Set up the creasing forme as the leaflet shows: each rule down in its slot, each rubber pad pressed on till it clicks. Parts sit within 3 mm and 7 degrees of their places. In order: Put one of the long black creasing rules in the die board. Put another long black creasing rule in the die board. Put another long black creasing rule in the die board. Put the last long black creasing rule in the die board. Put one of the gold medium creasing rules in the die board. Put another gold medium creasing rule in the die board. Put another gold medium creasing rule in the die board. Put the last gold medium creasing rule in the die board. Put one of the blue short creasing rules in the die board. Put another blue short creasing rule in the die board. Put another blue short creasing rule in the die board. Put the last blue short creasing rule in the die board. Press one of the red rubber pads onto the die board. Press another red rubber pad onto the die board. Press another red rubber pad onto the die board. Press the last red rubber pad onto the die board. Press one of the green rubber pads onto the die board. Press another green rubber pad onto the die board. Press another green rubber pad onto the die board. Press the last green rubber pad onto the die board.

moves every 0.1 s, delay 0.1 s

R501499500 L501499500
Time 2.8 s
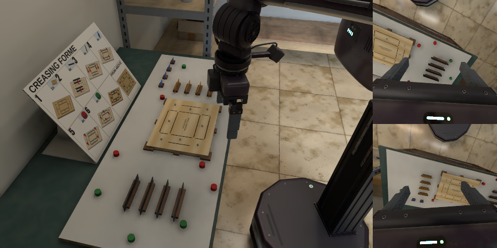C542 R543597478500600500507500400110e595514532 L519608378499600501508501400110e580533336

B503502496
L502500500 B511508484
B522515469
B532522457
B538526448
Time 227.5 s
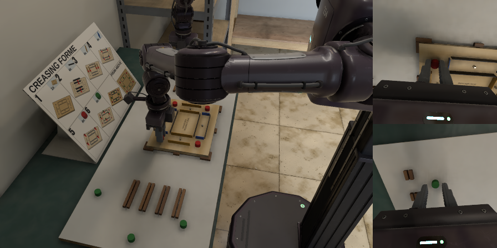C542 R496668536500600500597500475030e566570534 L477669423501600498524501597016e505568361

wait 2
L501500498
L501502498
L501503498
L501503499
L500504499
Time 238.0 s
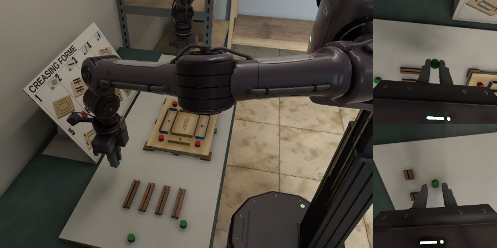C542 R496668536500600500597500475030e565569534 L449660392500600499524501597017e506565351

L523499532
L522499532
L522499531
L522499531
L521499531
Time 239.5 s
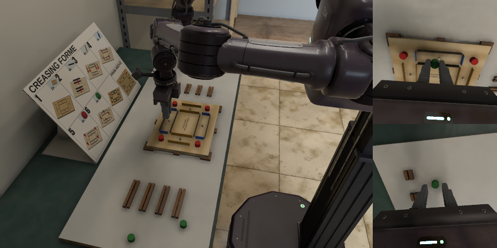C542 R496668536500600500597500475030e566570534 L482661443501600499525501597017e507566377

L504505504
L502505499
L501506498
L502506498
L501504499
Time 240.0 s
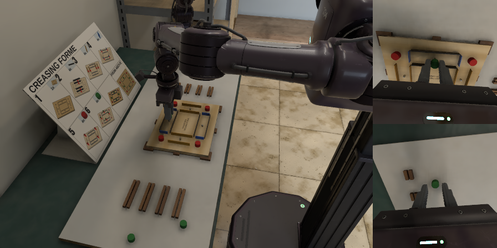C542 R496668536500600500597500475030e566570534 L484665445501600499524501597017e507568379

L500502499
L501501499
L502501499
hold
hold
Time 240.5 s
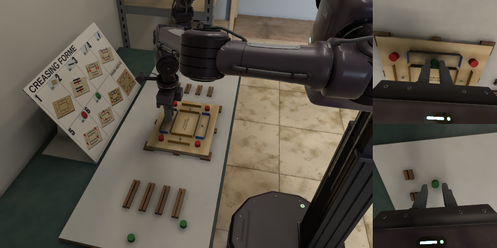C542 R496668536500600500597500475030e566570534 L484666445500600499524501597017e507569379

L501499498
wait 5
L499499499
hold
L500500498
hold
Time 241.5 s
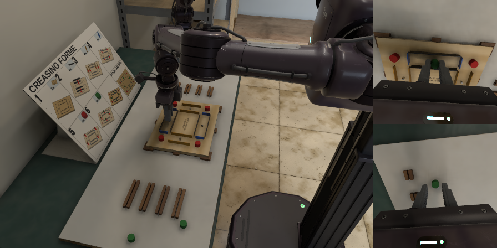C542 R496668536500600500597500475030e566570534 L483666445500600499524501597017e507569380

hold
L501501499
L501502499
L501502499
hold
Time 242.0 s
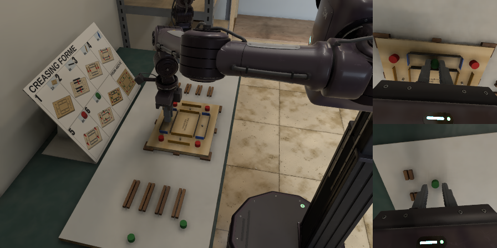C542 R496668536500600500597500475030e566570534 L483667445500600499524501597017e507569380

L501501498
L502501498
L502502498
L501503498
L501502498
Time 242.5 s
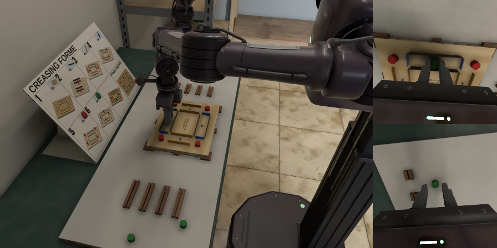C542 R496668536500600500597500475030e566570534 L483668445500600499524501597017e507570380

hold
hold
L501501499
L501502499
L501503499
L501503498
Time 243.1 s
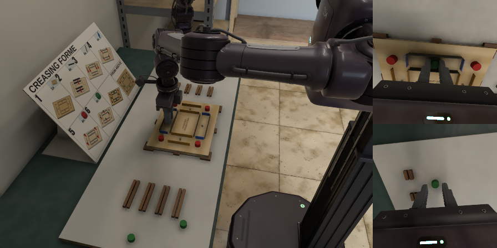C542 R496668536500600500597500475030e566570534 L483669445500600499524501597017e507571380

L501505498
L501506498
hold
hold
hold
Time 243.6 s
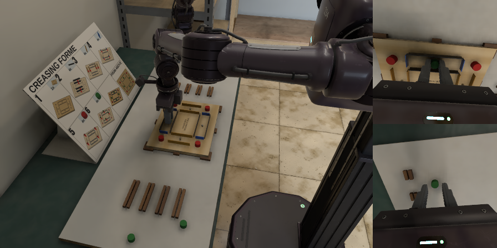C542 R496668536500600500597500475030e565570534 L483669445500600499524501597017e507571380

hold
L501505498
L501504498
L501502498
L501501498
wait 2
L501501498500500500509
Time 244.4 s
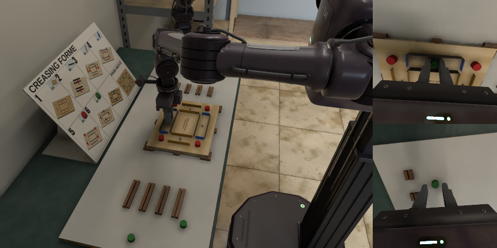C542 R496668536500600500597500475030e565570534 L483669445500600499524501597017e507571380

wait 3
L501500499500500500509
L501499499
L501498499
hold
L501497499
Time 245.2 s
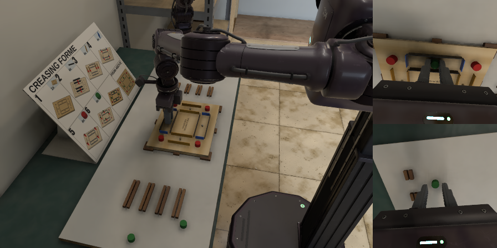C542 R496668536500600500597500475030e566570534 L483669445501600499524501597017e507571380

L501496498
hold
hold
hold
L501499499500500500514
L501499499500500500506
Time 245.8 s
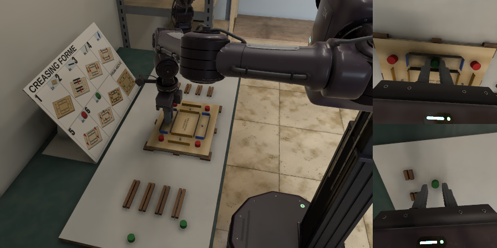C542 R496668536500600500597500475030e566570534 L483668445501600499524501597017e507570380

hold
hold
hold
L501499498
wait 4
L501495499
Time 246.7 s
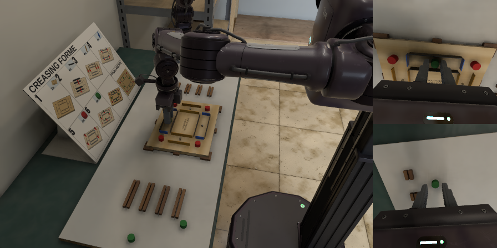C542 R496668536500600500597500475030e566570534 L483668445501600499524501597023e507570380

L501489498500500500506
L502485495
L503484490
L503486479
L505488467
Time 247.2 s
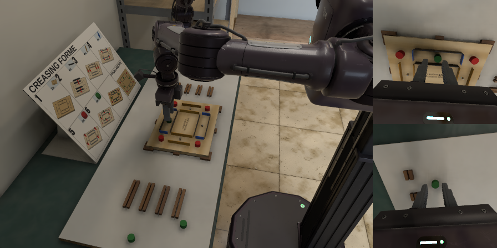C542 R496668536500600500597500475030e566570534 L483662442500600499524501597029e507567377

L506493460
L507497458e500493465
L507499457
L508499456
L508499457
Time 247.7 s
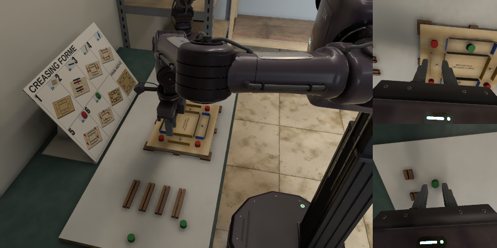C542 R496668536500600500597500475030e566570534 L486659419500600499524501597029e506563356

L507500458
L506501457
L505501457
L506501456
L507501456e517497467
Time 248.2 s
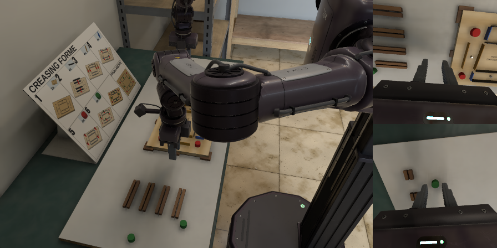C542 R496668536500600500597500475030e566570534 L489660396501600499524501597029e511562333

L508500456
L508500455
L508501456
L507501458
L506501459
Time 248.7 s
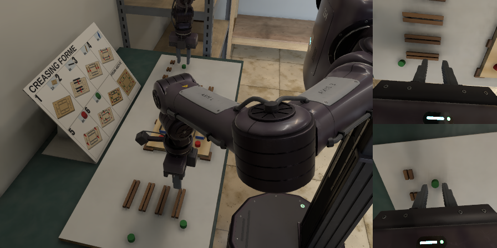C542 R496668536500600500597500475030e566570534 L492660371501600499524501597029e524562313

L505502460
L506508464
L506514469e515503489
L504515477
L502513486
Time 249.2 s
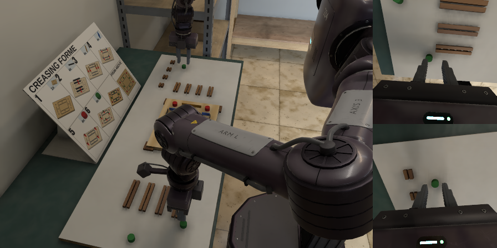C542 R496668536500600500597500475030e565570534 L495665352501600499524501597029e537565301

L502510493
L502506498
L502505500e497504501
L501505500
L501505500
